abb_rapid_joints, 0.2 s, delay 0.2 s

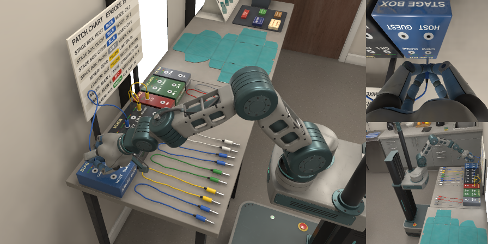R joints -74 49 34 93 18 10 -31, 686 309 968, 71 -2 -70, 50 72 49, 9, tips 0 -9 157, 10 0 158, 0 19 156, -18 0 156. Torso joints 587. Base. Camera 215 845 1758, 24 -69 -68, -94 -35 2
MoveAbsJ [-73.9,49.5,34.0,93.4,18.4,9.8,-31.1], vmax, fine, tool0;
g_MoveTo 9.1;
Set_thumb [0.0,-9.1,157.0];
Set_index [10.1,0.0,157.6];
Set_middle [0.0,18.9,156.0];
Set_ring [-18.3,0.0,156.1];
Set_torso [586.7];
Set_base [0.0,0.0,0.0];

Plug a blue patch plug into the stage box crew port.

MoveAbsJ [-73.8,49.2,34.6,93.2,18.6,9.7,-31.1], vmax, fine, tool0;
g_MoveTo 0.0;
Set_thumb [0.0,-3.1,153.8];
Set_index [-0.9,0.0,151.2];
Set_middle [0.0,10.8,152.3];
Set_ring [-11.3,0.0,153.0];
Set_base [0.2,0.0,0.0];
